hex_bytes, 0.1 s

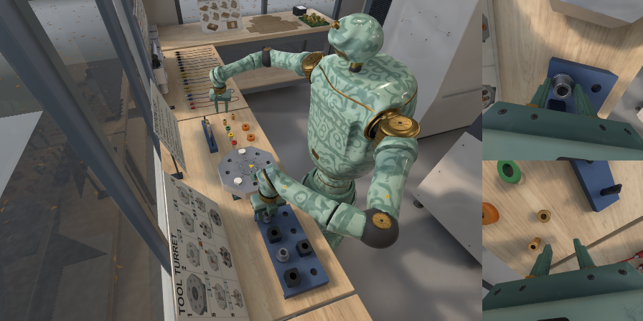R -129 763 1115, -1 100 0, -100 -1 7, 42. L 72 749 435, 0 100 0, 95 0 30, 45. Base. Camera 1621, -2 73 69, 100 3 0

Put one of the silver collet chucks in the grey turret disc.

8008008008008008009E98017F9807800800800F56800800800
